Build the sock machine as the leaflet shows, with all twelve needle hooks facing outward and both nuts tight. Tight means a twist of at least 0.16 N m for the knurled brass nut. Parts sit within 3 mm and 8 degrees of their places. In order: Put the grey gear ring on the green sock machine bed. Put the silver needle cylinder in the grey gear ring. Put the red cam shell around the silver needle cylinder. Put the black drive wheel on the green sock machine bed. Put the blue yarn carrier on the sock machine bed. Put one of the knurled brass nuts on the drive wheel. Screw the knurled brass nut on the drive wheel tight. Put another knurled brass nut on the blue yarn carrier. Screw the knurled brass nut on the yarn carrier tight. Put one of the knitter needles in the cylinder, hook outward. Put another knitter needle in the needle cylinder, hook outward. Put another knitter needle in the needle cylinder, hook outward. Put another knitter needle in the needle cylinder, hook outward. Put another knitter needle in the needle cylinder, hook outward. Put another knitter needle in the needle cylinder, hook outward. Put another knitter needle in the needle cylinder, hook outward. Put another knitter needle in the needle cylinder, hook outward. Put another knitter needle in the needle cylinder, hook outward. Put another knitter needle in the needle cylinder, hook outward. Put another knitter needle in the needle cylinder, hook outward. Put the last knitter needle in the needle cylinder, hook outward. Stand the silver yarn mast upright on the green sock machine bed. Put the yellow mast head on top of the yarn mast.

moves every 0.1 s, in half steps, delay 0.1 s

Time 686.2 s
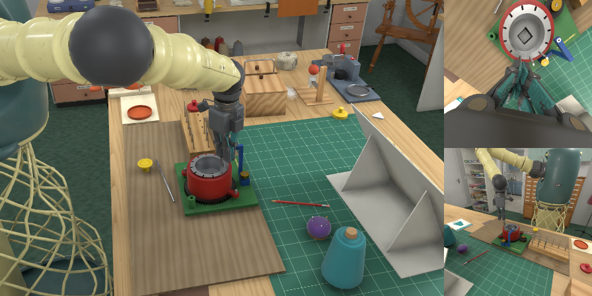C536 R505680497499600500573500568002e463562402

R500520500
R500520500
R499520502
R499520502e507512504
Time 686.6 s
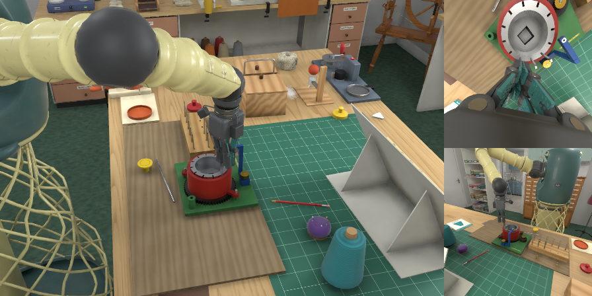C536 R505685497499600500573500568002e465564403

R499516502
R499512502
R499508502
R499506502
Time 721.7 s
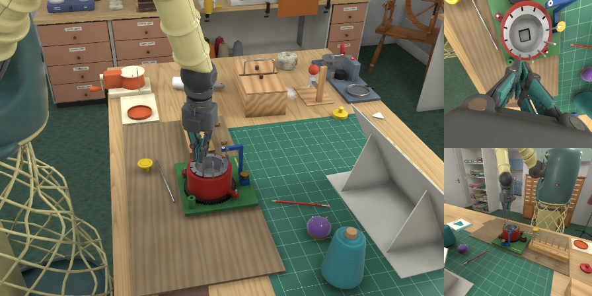C536 R488676494500600500595500470002e457511449

R499502502e501496514
R499504502e503494527
R499506502e505496528
R500508503e504498525
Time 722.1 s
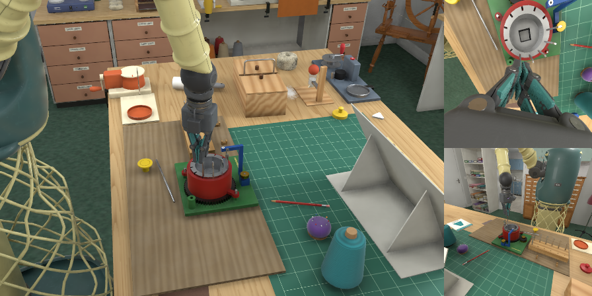C536 R488677494500600500595500470002e457511451

R500506500
hold
hold
hold
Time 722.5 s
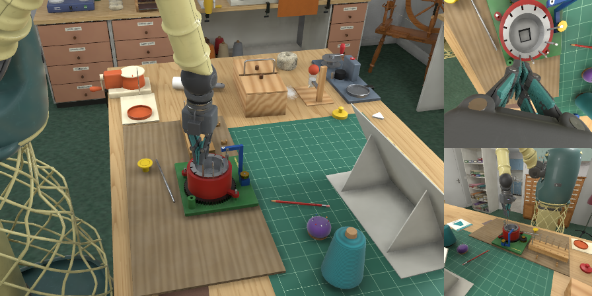C536 R488678494500600500595500470002e458510454

R500506503e505498518
R502514501e511500533
R500522500e516504546
R500526500e518506556
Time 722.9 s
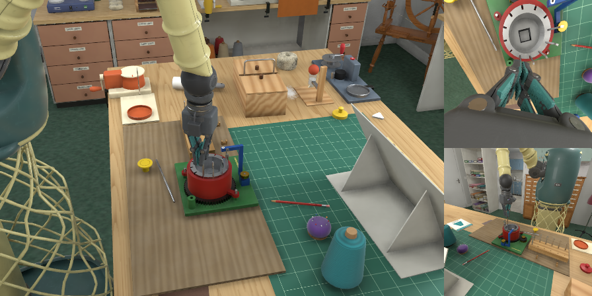C536 R488679494500600500595500470002e459511458

R500528500e518508558
R499528502e518512553
R499522502e514510542
R499514502e510508530
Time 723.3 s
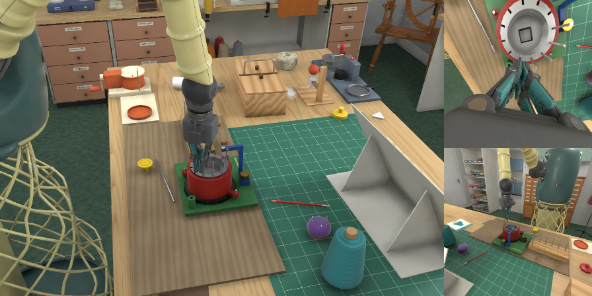C536 R488686494500600500595500470002e464513471

R500510500
R498508499e505504518
hold
hold
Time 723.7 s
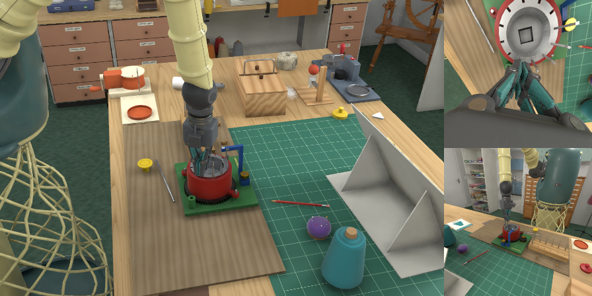C536 R488688494500600501595500470002e465514474

hold
R499502502499500502514e501500511
R499500502500500500504
hold
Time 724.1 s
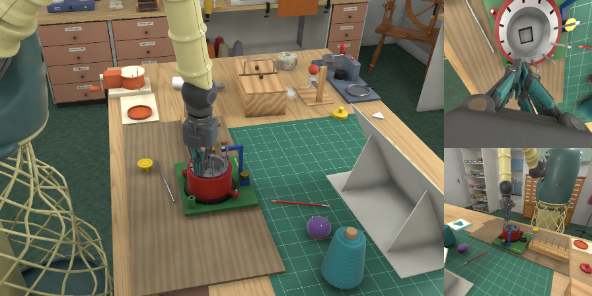C536 R488688494500600500595500470018e465514475

Re499498510
hold
R500498500
hold
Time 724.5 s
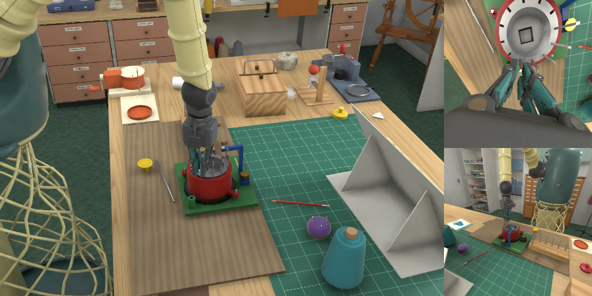C536 R488688494500600501595500470010e465513477

hold
hold
hold
R499486502e490490502
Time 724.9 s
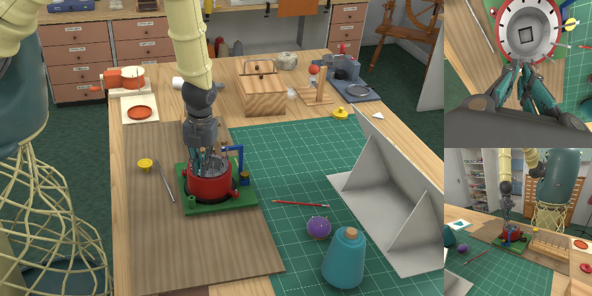C536 R488688494500600501595500470010e464513476

R500472500
R498456499
R497450500
R498464506499492502500
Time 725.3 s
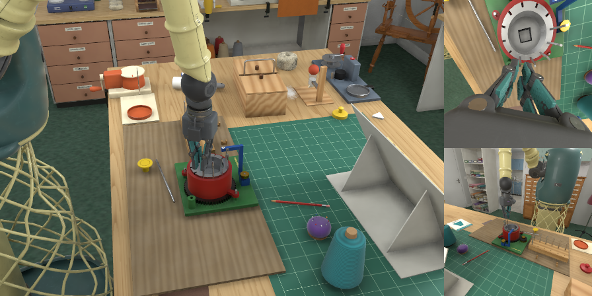C536 R488680493500600501595500470010e458507473

R499482513499482502500
R504490520500474500500
R501488523500468500500
R499488523500464500500
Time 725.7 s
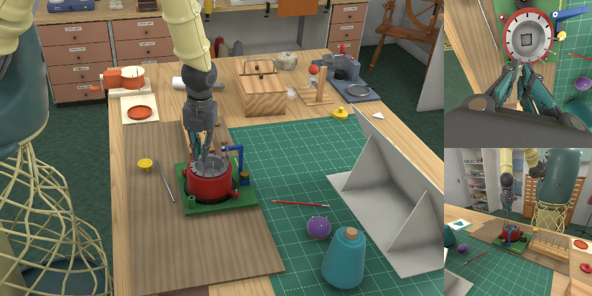C536 R489676497500600500599500488010e456505471

R499488523500464500500
R501492523500464500500
R503494524500464500500
R502496525500464500500e505506486
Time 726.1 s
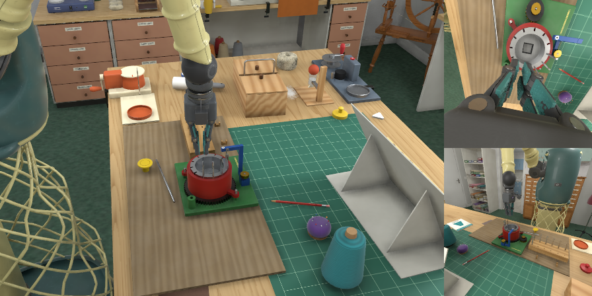C536 R489675501500600500599500512010e456505470

R500496524500464500500
R500498524500464500500
R500500524500464500500
R500500524500464500500e510512482
